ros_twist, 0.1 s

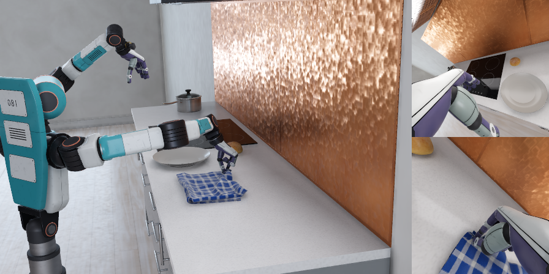R 619 -449 931, -12 11 -99, 70 -70 -16, 0, tips 15 40 122, 17 52 120, 7 33 71, -8 29 64, -17 31 56. L 560 -54 1314, 0 0 -100, -100 0 0, 93, tips 15 10 122, 21 -103 119, 4 -105 123, -13 -106 119, -28 -102 98. Camera -1073 -1523 1615, 80 55 -26, 56 -83 -5

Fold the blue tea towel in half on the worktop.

right_twist: {linear: {x: 0.042, y: 0.008, z: 0.025}, angular: {x: 0.00, y: 0.00, z: 0.00}}
right_gripper: {position: 0.000}
right_thumb: {thumb_x: 0.000, thumb_y: 0.000, thumb_z: 0.000}
right_index: {index_x: 0.000, index_y: 0.000, index_z: 0.000}
right_middle: {middle_x: 0.000, middle_y: 0.000, middle_z: 0.000}
right_ring: {ring_x: 0.000, ring_y: 0.000, ring_z: 0.000}
right_little: {little_x: 0.000, little_y: 0.000, little_z: 0.000}
left_twist: {linear: {x: 0.000, y: 0.000, z: 0.000}, angular: {x: 0.00, y: 0.00, z: 0.00}}
left_gripper: {position: 0.093}
left_thumb: {thumb_x: 0.000, thumb_y: 0.000, thumb_z: 0.000}
left_index: {index_x: 0.000, index_y: 0.000, index_z: 0.000}
left_middle: {middle_x: 0.000, middle_y: 0.000, middle_z: 0.000}
left_ring: {ring_x: 0.000, ring_y: 0.000, ring_z: 0.000}
left_little: {little_x: 0.000, little_y: 0.000, little_z: 0.000}
